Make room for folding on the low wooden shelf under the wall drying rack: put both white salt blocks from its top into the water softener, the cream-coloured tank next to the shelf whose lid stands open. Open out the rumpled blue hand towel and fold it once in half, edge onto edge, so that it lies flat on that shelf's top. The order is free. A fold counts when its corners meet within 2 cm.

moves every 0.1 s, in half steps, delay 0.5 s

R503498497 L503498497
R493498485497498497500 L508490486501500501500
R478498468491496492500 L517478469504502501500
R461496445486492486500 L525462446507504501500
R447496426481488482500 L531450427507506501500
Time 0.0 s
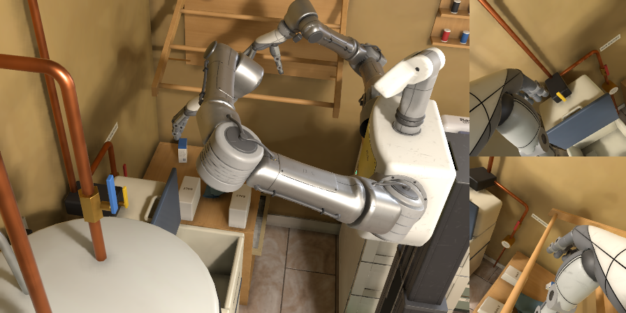C539 R534710631500600500401500517104t509490633i525612635m507613635r489613631e629709650 L487701526500600500599500483104t509510633i525388635m506387635r489387631e505647434

R444494415480486480500e434408505 L537444422509506503500
R451494416479486482500e417446500 L540442424511506503500
R455496414479484482500 L543440427514504505500
R459496407480480483500 L547438429518502507500
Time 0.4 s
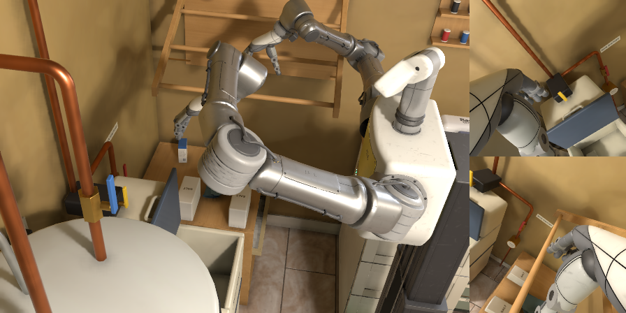C539 R529710625507600494401507513104t509490633i525612635m507613635r489613631e624701651 L490697520499600503598501482104t509510633i525388635m506387635r489387631e506645426

R463492400483476486500 L551436427521500510500
R469488394486474489500 L555438423526498511500
R474486391489472492500 L557442419527494512500
R479482393491472494500 L557446416526492514500
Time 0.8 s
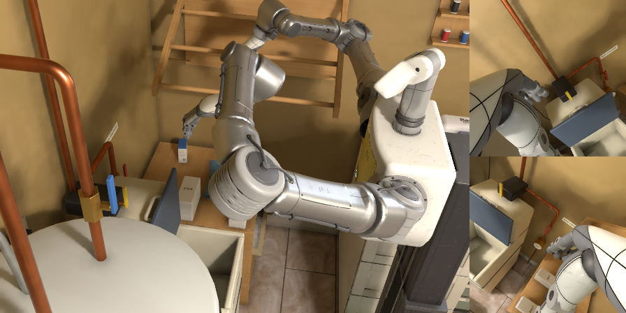C539 R519710606524595481403524500104t509490633i525612635m507613635r489613631e607688652 L497684504496599512597507478104t509510633i525388635m506387635r489387631e514642406

R480480394494472497500 L555450417524490512500
R480480397496470501500 L553456420521490510500
R479478396497470503500e399508441 L544464431517492508500
R477474397499470504500e400502436 L533472449513494507500
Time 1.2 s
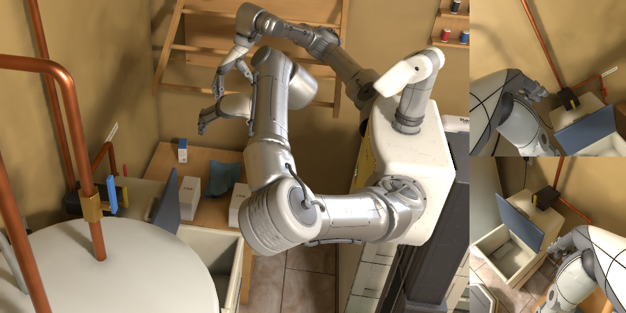C539 R512708585537590477408533478104t509490633i525612635m507613635r489613631e582695647 L508671489486595529596520482104t509510633i525388635m506387635r489387631e529641384

R474472400500472508500e407494432 L522484469509496503500e553516468
R472472403502472510500 L510492487
R470468401502472510500 L504494499
R470472404502472510500e431464427
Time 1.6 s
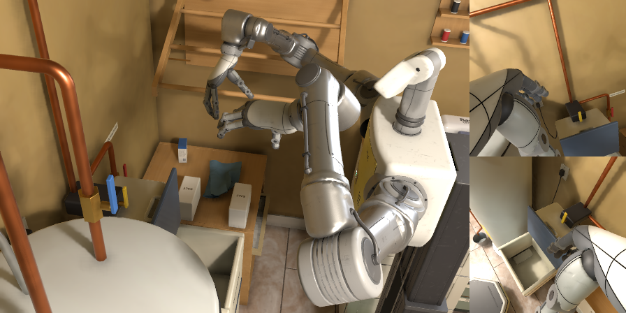C539 R507704562543589484416533457104t509490633i525612635m507613635r489613631e559696636 L518662473475587543595530493104t509510633i525388635m506387635r489387631e550645365

R469468409502474513500e444450432 Le499502499
R469468411502476513500e449456429
R475472423502478510500
R481478445500484508500
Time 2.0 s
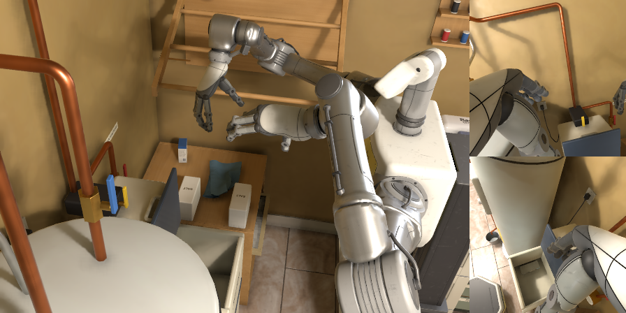C539 R500698540540591495425529440104t509490633i525612635m507613635r489613631e540693620 L520660469473585546595532496104t509510633i525388635m506387635r489387631e557647361

R488488469500492506500
R496494490
R501498501499500501500
hold
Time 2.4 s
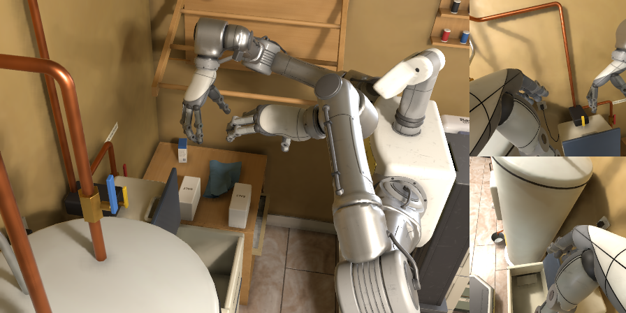C539 R493691521534594504437526427104t509490633i525612635m507613635r489613631e528683604 L521660469474585545595532496104t509510633i525388635m506387635r489387631e557647361

hold
hold
R503498503
R504498504 L504498501
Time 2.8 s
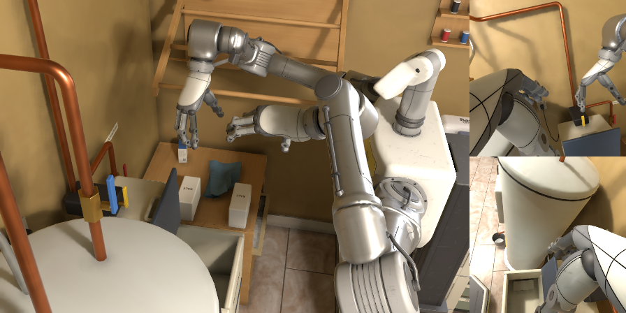C539 R491690516531595506439525425104t509490633i525612635m507613635r489613631e526681599 L520660469474585546595532496104t509510633i525388635m506387635r489387631e557647361

hold
hold
hold
R504498501
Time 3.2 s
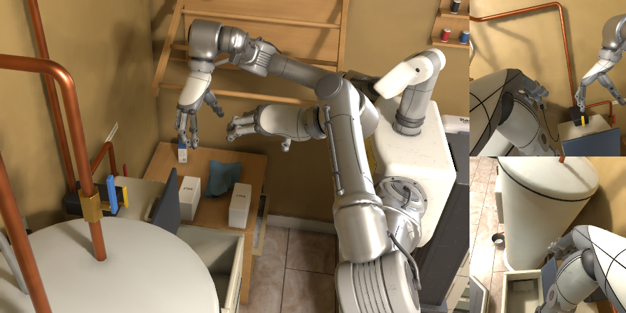C539 R491690516531595506439524425104t509490633i525612635m507613635r489613631e526682600 L521660469474585546595532496104t509510633i525388635m506387635r489387631e557647361

L504498501
R504500501 L504500501
R503506503e499512499 L504506501e496508501
R503514503e499520499 L503514503e494518503
R503520503e499524499 L503520503e494524503
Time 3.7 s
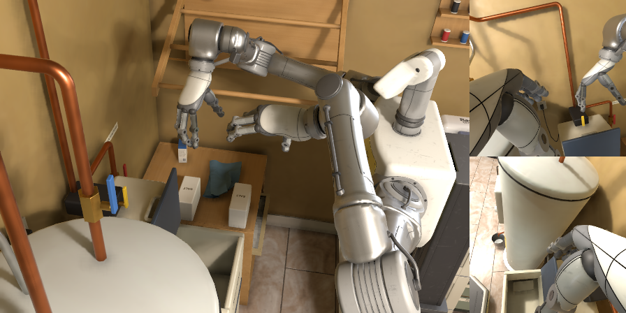C539 R491690517531595505439524425104t509490633i525612635m507613635r489613631e526682600 L521660469474585546595532496104t509510633i525388635m506387635r489387631e557647360

R503526503e499528499 L503526503e497528503
R503532503e500536500 L503532503e499534501
R504538501e499542499 L504538501e499540501
R504542501e500544500 L504542501e497540500
R503544503e500544500 L503544503e497538500
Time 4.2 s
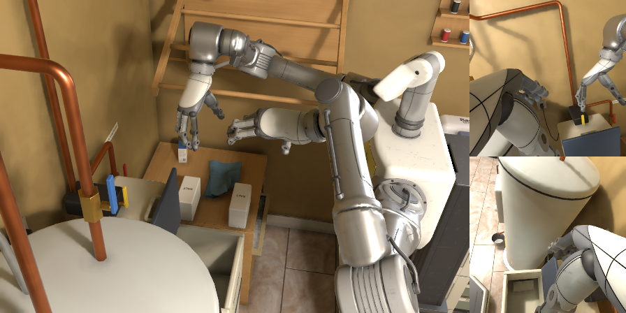C539 R491693517531595505439524425104t509490633i525612635m507613635r489613631e526685600 L521663469474585546595532496104t509510633i525388635m506387635r489387631e557650360

R503540503e500540500 L503538503e499538501
R503536503e499540499 L503536503e497540503
R503538503e499542499 L504540501e496542501
R501536501e499540499 L504538501e496540501
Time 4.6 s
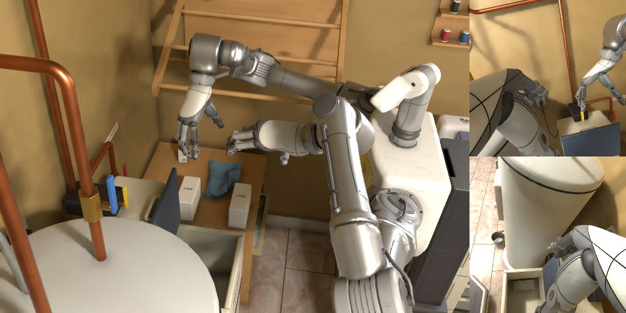C539 R491702517531595505439524425104t509490633i525612635m507613635r489613631e526693600 L521671469474585546595532496104t509510633i525388635m506387635r489387631e557658360

R503536500e499538499 L503536503e497538503
R504538501e499542499 L503538503e497540503
R503540503e500544500 L503540503e496542501
R503538503e500542500 L503536503e496540501
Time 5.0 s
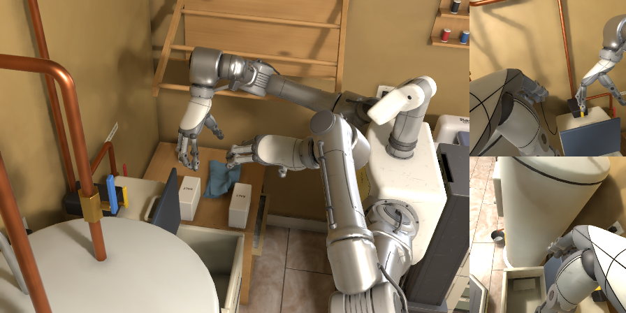C539 R491711517531595505439524425104t509490633i525612635m507613635r489613631e526702600 L521681469474585546595532496104t509510633i525388635m506387635r489387631e558666360

R503536503e499540499 L504534501e497540503
R503538503e499542499 L504538501e499542501
R504542501e500544500 L504542501e497542500
R504538501e500542500 L503538503e496538501
